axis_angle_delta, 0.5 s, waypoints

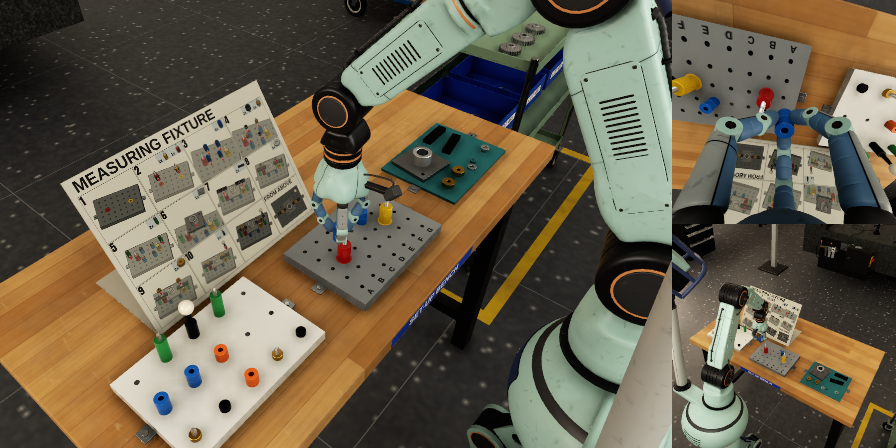R 418 78 975, 0 1 -100, 31 95 1, 16, tips 0 -15 146, 15 8 146, -15 8 146. Base. Camera 4 610 1619, 45 -57 -69, -78 -63 1

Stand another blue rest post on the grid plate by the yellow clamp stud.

position: -1.6 -11.0 -2.2; rotation: -0.17 0.09 -0.98 3.9; gripper: 0.2; thumb: 0.0 0.8 -0.4; index: -1.0 -0.6 -0.5; middle: 1.0 -0.6 -0.5
base: 0.0 0.0 0.0
